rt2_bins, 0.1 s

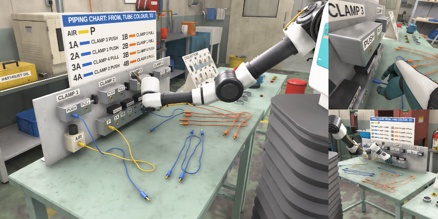R 572 -490 60, 41 -29 -87, -59 -81 0, 10, tips 15 29 125, 15 65 125, 7 44 74, -10 40 65, -21 39 58. Base. Camera 486 638 528, 0 -92 -38, -100 0 1

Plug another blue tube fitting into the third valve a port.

0 126 129 129 127 128 130 228 128 128 128 128 128 128 128 128 128 128 128 128 128 128 128 128 128 128
